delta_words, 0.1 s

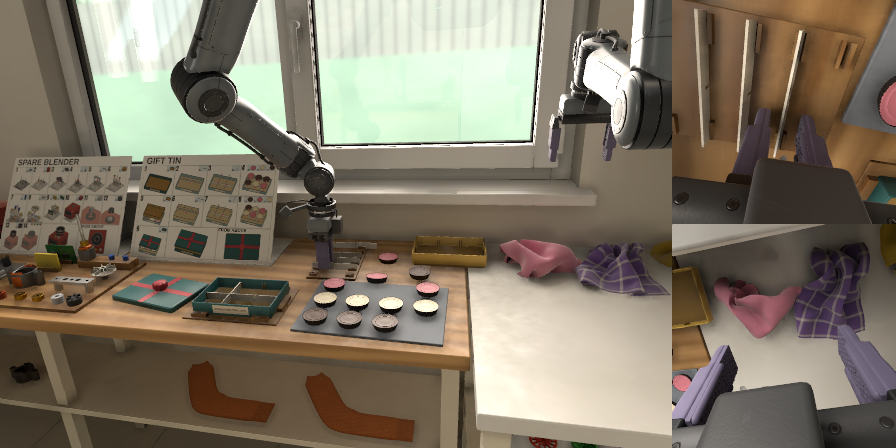R 502 214 972, 4 98 17, 97 0 -23, 94. L -53 461 1046, 0 100 0, -22 0 -98, 26. Base. Camera 488, -2 33 94, 100 6 0

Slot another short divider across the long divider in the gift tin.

R right 0 L right 0 close 26 B500500500
